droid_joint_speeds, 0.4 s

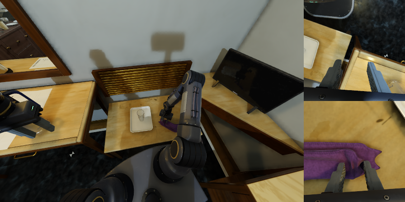R joints 30 61 -1 100 -40 21 59, 386 -325 495, -8 11 -99, 78 62 0, 32. L joints -20 -8 -6 97 -20 96 14, 321 258 1022, 0 1 -100, 0 100 1, 46. Torso joints 355. Base. Head -25 52. Camera 40 -32 1362, 56 -26 -79, -42 -91 0

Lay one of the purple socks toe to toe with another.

[0.00, 0.01, 0.00, -0.01, 0.00, 0.00, 0.00, 0.61, 0.00, 0.00, 0.00, 0.00, 0.00, 0.00, 0.00, 0.59, 0.000, 0.000, 0.000, 0.000, 0.00, 0.00]
